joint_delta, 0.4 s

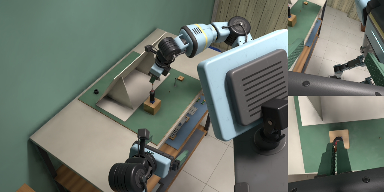R joints -10 117 47 109 -84 77 -123, 519 -394 213, 31 -9 -95, -30 -95 -1, 5. L joints 108 30 -38 99 -51 88 -25, 410 58 384, -36 -80 -48, -93 36 10, 110. Torso joints 380. Base. Camera 391 525 1103, 12 -67 -73, -98 -18 0

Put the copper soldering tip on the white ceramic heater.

R487496488511482479511495
